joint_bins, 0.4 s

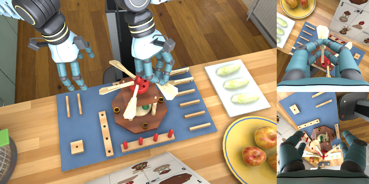R joints 91 40 -73 92 -84 98 62, 509 -140 243, 3 17 -98, -99 14 0, 99, tips 19 -58 131, 19 58 131, -19 58 131, -19 -58 131. L joints 103 16 -90 83 -106 101 10, 566 74 261, 39 28 -88, 59 -80 1, 0, tips 19 6 130, 19 -6 130, -19 -10 131, -19 9 131. Torso joints 781. Base. Camera 886 -4 738, -51 4 -86, 8 100 0

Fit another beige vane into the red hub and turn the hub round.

128 128 128 128 128 128 128 226 128 128 128 128 128 128 128 128 128 128 128 128 123 113 124 109 125 128 139 1 128 128 128 128 128 128 128 128 128 128 128 128 128 128 128 128
